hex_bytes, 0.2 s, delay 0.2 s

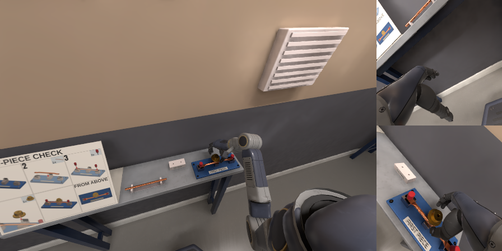R 153 572 419, -5 100 -1, -58 -2 81, 57, tips 15 12 124, 24 82 126, 6 85 125, -10 41 60, -22 40 54. L -202 829 3, -6 97 23, 33 23 -92, 96, tips 15 12 123, 21 -106 124, 4 -106 125, -13 -107 122, -28 -104 102. Base. Head -15 40. Camera 1526, 0 64 76, 100 0 0

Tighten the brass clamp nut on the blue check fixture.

8057F180A7EB7F37FF5E18008008008008008008008008008008008008067FA811800800800800800800000800800800800800800800800800800800800800800800800800800800800
